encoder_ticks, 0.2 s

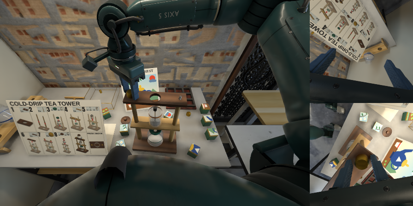R joints 112 18 -101 98 -70 84 -43, 415 -19 375, -1 0 -100, 86 50 -1, 40. L joints 102 89 -81 130 78 -94 63, 385 398 415, 43 19 -88, -42 91 -1, 107. Torso joints 487. Base. Head -15 48. Camera 105 -20 653, 65 -17 -74, -26 -97 0
3320,2250,899,3162,1257,3001,1556,40,3212,3063,1128,3529,2941,978,2770,107,487,0,0,2048,1878,2595

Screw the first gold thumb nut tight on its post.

3288,2254,935,3163,1228,3030,1256,40,3212,3064,1128,3529,2941,978,2770,107,487,0,0,2048,1876,2594
